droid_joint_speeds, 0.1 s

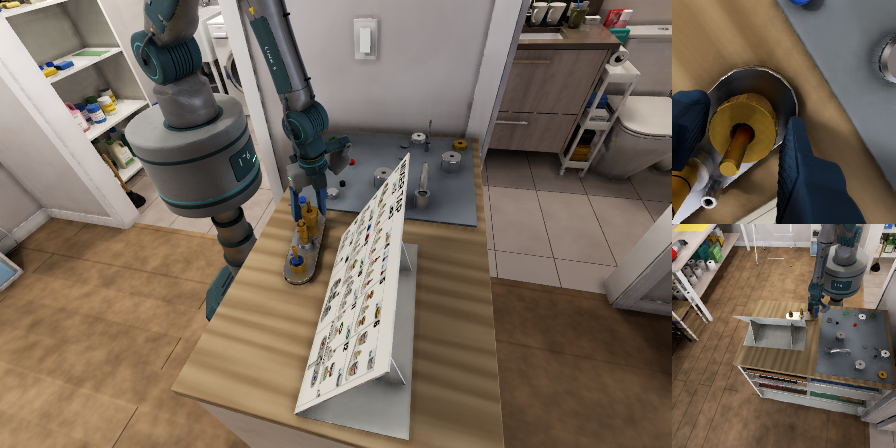R joints 22 44 120 1 15 29, 452 -167 48, 1 0 -100, 79 62 1, 54. Torso joints 305. Base. Camera 694 -761 615, -23 68 -70, 97 24 -8

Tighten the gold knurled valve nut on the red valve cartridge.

[-0.01, -0.02, 0.04, 0.01, -0.03, -0.72, 0.40, 0.000, 0.000, 0.000, 0.00]
